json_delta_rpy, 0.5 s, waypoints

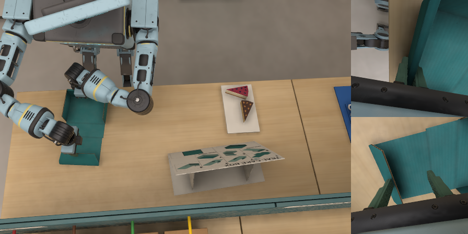R 538 -44 803, -5 0 -100, -100 1 5, 73. L 270 -43 765, -1 -1 -100, 100 -1 -1, 9. Base. Camera 904 338 2090, -37 4 -93, -2 100 5

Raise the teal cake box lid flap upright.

{"right": {"position": {"x": -7.0, "y": -0.3, "z": -15.7}, "rotation": {"roll": -0.1, "pitch": 0.1, "yaw": 0.0}, "grip": 0.51}, "left": {"position": {"x": 1.6, "y": 0.4, "z": -1.0}, "rotation": {"roll": 0.2, "pitch": -0.1, "yaw": -0.1}, "grip": 0.00}, "base": {"forward": -0.1, "left": 0.0, "turn_left": 0.0}}
